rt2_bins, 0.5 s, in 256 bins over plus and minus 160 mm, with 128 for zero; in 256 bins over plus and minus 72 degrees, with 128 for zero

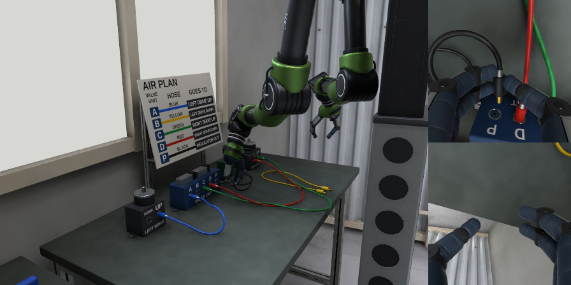R 202 -488 161, 26 -14 -96, 84 52 15, 45, tips 0 -32 146, 12 31 147, -12 30 146. L 398 -35 64, 9 -13 -99, 7 99 -13, 7, tips 0 12 144, 12 -11 146, -12 -12 147. Base. Camera -156 1009 516, 50 -83 -25, -86 -51 -2

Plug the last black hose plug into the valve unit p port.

0 128 128 128 128 128 128 164 128 128 128 128 128 128 128 128 128 143 126 123 131 135 126 255 128 128 128 128 128 128 128 128 128 128 128 128
